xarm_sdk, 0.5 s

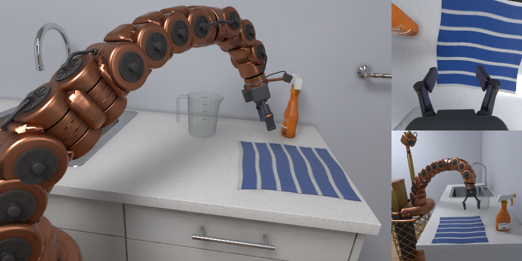R 594 -477 1010, 3 -38 -92, -99 -16 4, 82. Camera -277 -361 1313, 92 12 -37, 14 -99 4
arm.set_servo_cartesian([594.3, -476.9, 1009.6, 177.7, -22.2, -80.1])
arm.set_gripper_position(726)

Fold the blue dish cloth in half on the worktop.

arm.set_servo_cartesian([618.8, -539.3, 993.6, 179.9, -25.2, -88.6])
